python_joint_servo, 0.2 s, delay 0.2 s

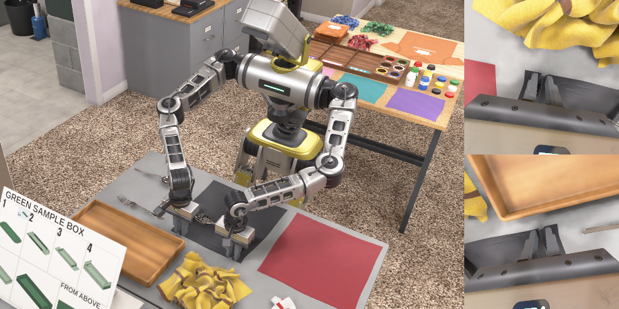R joints 75 13 -92 57 -100 78 -135, 544 -83 833, 0 0 -100, 0 -100 0, 17. L joints 73 18 -88 61 77 -79 45, 543 111 833, 0 0 -100, 1 -100 0, 16. Torso joints 431. Base. Camera 1433 566 1952, -71 -38 -59, -50 86 5
right.servo_j([1.304, 0.227, -1.602, 0.998, -1.743, 1.354, -2.352])
right.gripper.move(0.017)
left.servo_j([1.268, 0.307, -1.533, 1.059, 1.343, -1.385, 0.778])
left.gripper.move(0.016)
torso.move(0.431)
base.move(0.000, 0.000, 0.000)

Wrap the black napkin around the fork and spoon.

right.servo_j([1.298, 0.216, -1.606, 0.993, -1.748, 1.346, -2.345])
right.gripper.move(0.009)
left.servo_j([1.263, 0.295, -1.535, 1.048, 1.342, -1.382, 0.780])
left.gripper.move(0.009)
